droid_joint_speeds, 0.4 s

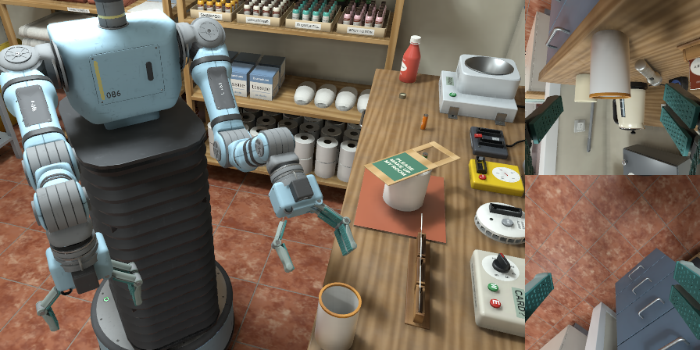R joints 70 0 45 0 -115 0, 553 -212 66, 0 0 -100, 0 100 0, 120. L joints 45 -6 83 -1 -69 -5, 669 155 119, 86 -9 -50, 11 99 0, 105. Torso joints 288. Camera 1110 -200 705, -71 39 -59, 47 88 1

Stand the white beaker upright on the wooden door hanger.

[0.00, 0.00, 0.01, 0.00, -0.01, 0.00, 0.00, 0.50, 0.02, -1.46, 0.01, 0.96, 0.06, 0.13, 0.000]
